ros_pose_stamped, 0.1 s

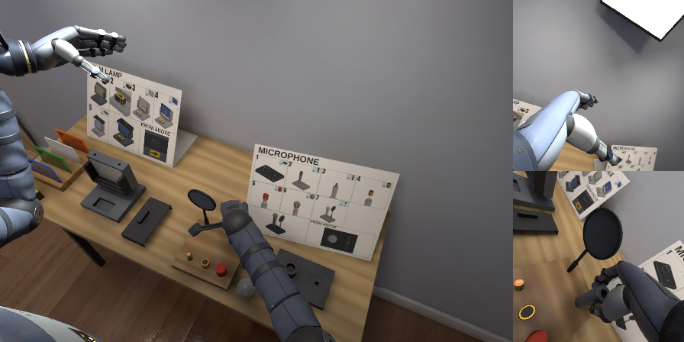R 535 16 916, 0 0 -100, 82 58 0, 26, tips 15 25 124, 25 64 125, 7 67 125, -9 40 61, -21 40 55. L 561 276 1392, 37 -83 -43, -93 -35 -13, 96, tips 15 12 123, 21 -106 124, 4 -106 125, -13 -107 122, -28 -104 102. Camera 136 -241 1776, 57 25 -78, 41 -91 1
right_pose: {position: {x: 0.5351, y: 0.0155, z: 0.9159}, orientation: {x: 0.461, y: 0.887, z: -0.001, w: 0.003}}
right_gripper: {position: 0.0259}
right_thumb: {thumb_x: 0.0150, thumb_y: 0.0246, thumb_z: 0.1243}
right_index: {index_x: 0.0246, index_y: 0.0636, index_z: 0.1250}
right_middle: {middle_x: 0.0070, middle_y: 0.0675, middle_z: 0.1254}
right_ring: {ring_x: -0.0095, ring_y: 0.0401, ring_z: 0.0606}
right_little: {little_x: -0.0211, little_y: 0.0395, little_z: 0.0548}
left_pose: {position: {x: 0.5612, y: 0.2757, z: 1.3920}, orientation: {x: 0.674, y: -0.510, z: 0.469, w: 0.258}}
left_gripper: {position: 0.0960}
left_thumb: {thumb_x: 0.0151, thumb_y: 0.0120, thumb_z: 0.1231}
left_index: {index_x: 0.0211, index_y: -0.1056, index_z: 0.1242}
left_middle: {middle_x: 0.0040, middle_y: -0.1062, middle_z: 0.1253}
left_ring: {ring_x: -0.0126, ring_y: -0.1069, ring_z: 0.1215}
left_little: {little_x: -0.0281, little_y: -0.1044, little_z: 0.1022}

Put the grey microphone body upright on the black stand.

right_pose: {position: {x: 0.5353, y: 0.0156, z: 0.9338}, orientation: {x: 0.461, y: 0.887, z: 0.000, w: 0.003}}
right_gripper: {position: 0.0109}
right_thumb: {thumb_x: 0.0181, thumb_y: 0.0575, thumb_z: 0.1122}
right_index: {index_x: 0.0216, index_y: 0.0496, index_z: 0.1200}
right_middle: {middle_x: 0.0059, middle_y: 0.0494, middle_z: 0.1183}
right_ring: {ring_x: -0.0095, ring_y: 0.0401, ring_z: 0.0576}
right_little: {little_x: -0.0211, little_y: 0.0406, little_z: 0.0528}
left_pose: {position: {x: 0.5611, y: 0.2756, z: 1.3920}, orientation: {x: 0.674, y: -0.510, z: 0.469, w: 0.258}}
